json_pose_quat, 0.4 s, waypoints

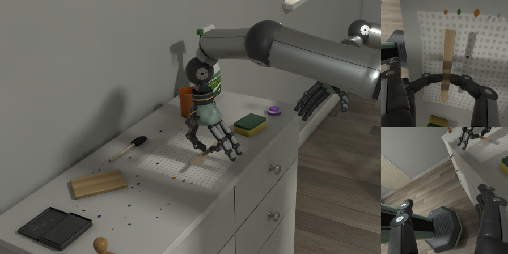R 410 -152 95, 0 88 -48, 91 -20 -36, 126, tips 0 -75 145, 23 74 147, 0 74 147, -23 74 147. L 638 124 37, -12 7 -99, 99 0 -12, 10, tips 0 18 130, 23 -89 140, 0 -10 131, -23 -83 143. Camera -35 1238 776, 49 -75 -45, -85 -52 -5
{"right": {"position": [0.410, -0.152, 0.095], "rotation": [0.429, -0.722, -0.466, -0.280], "gripper": 0.126, "thumb": [0.000, -0.075, 0.145], "index": [0.023, 0.074, 0.147], "middle": [0.000, 0.074, 0.147], "ring": [-0.023, 0.074, 0.147]}, "left": {"position": [0.638, 0.124, 0.037], "rotation": [0.070, -0.706, -0.704, 0.018], "gripper": 0.010, "thumb": [0.000, 0.018, 0.130], "index": [0.023, -0.089, 0.140], "middle": [0.000, -0.010, 0.131], "ring": [-0.023, -0.083, 0.143]}}

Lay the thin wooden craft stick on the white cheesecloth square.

{"right": {"rotation": [0.428, -0.722, -0.466, -0.280]}, "left": {"position": [0.639, 0.120, 0.021], "rotation": [0.070, -0.707, -0.704, 0.018], "gripper": 0.000, "thumb": [0.000, 0.014, 0.127], "index": [0.023, -0.088, 0.140], "middle": [0.000, -0.004, 0.128]}}
